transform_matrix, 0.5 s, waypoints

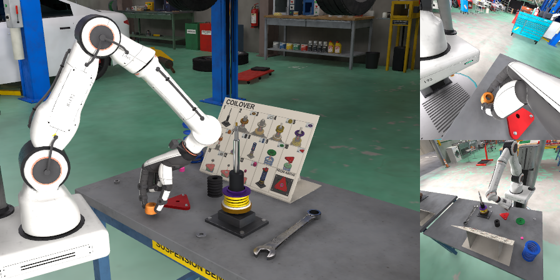R 363 43 758, -33 -14 -93, -38 92 0, 18, tips 21 37 177, 22 90 178, 10 62 91, -14 58 81, -31 58 74. Camera -114 -1214 1391, 46 83 -31, 87 -49 -2
matrix: -0.863 -0.381 -0.332 0.363 -0.356 0.925 -0.135 0.043 0.358 0.001 -0.934 0.758; gripper: 0.018; thumb: 0.021 0.037 0.177; index: 0.022 0.090 0.178; middle: 0.010 0.062 0.091; ring: -0.014 0.058 0.081; little: -0.031 0.058 0.074

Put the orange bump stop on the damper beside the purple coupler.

matrix: -0.934 -0.014 -0.358 0.380 -0.013 1.000 -0.005 0.027 0.358 0.000 -0.934 0.869; gripper: 0.003; thumb: 0.022 0.046 0.175; index: 0.023 0.082 0.176; middle: 0.010 0.064 0.089; ring: -0.015 0.060 0.079; little: -0.030 0.059 0.073
